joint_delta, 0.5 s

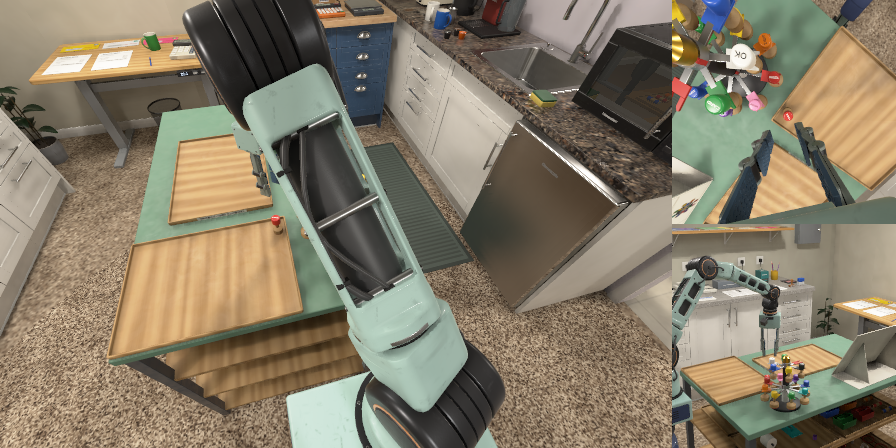R joints -28 39 -22 81 16 63 131, 584 130 195, 0 0 -100, -78 62 0, 40. Torso joints 431. Base. Head -15 50. Camera -6 115 703, 62 -17 -77, -26 -97 0

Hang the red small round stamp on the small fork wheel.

R492543506542522420523500 B500500500 E500500
